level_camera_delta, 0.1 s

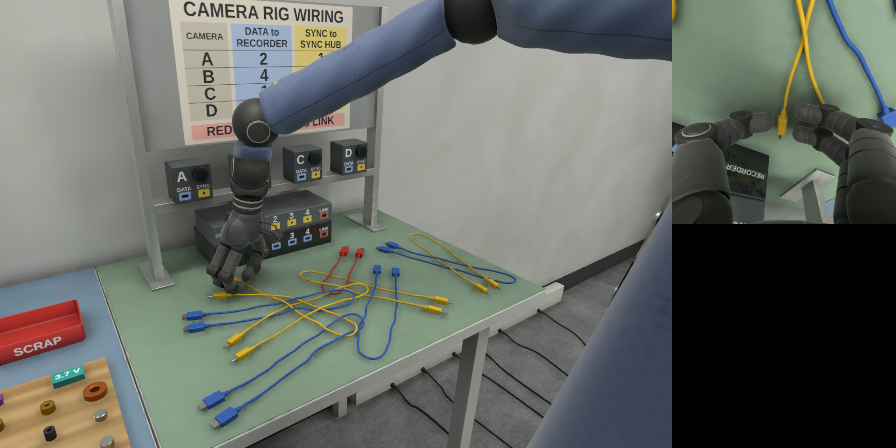R -204 488 849, -16 99 4, -47 -4 -88, 23, tips 0 -24 159, 15 22 160, -15 22 160. Base. Camera 1296, 1 38 93, 100 -2 0

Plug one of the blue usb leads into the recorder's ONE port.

R500500500500500500501t500500499i500501500m500500500 B500500500
